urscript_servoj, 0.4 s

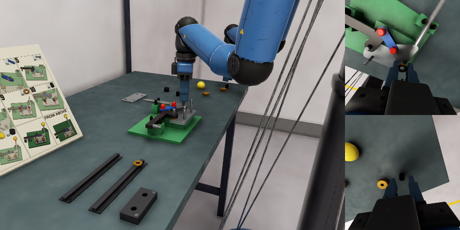R joints 51 8 89 0 -98 -36, 337 -534 52, 0 0 -100, -26 -97 0, 30. L joints -41 5 101 0 -106 61, 368 -34 92, 0 0 -100, 34 -94 0, 21. Torso joints 819. Base. Camera 36 794 379, 38 -85 -37, -91 -42 3
servoj([0.8921, 0.1476, 1.5571, 0.0014, -1.7059, -0.6312]) # right
rq_move(175) # right
servoj([-0.7151, 0.0796, 1.7670, -0.0006, -1.8464, 1.0595]) # left
rq_move(197) # left
set_torso([0.819])
set_base([0.000, 0.000, 0.0000])

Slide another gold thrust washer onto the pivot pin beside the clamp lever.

servoj([-0.7135, 0.0819, 1.7532, -0.0005, -1.8353, 1.0578]) # left
rq_move(205) # left
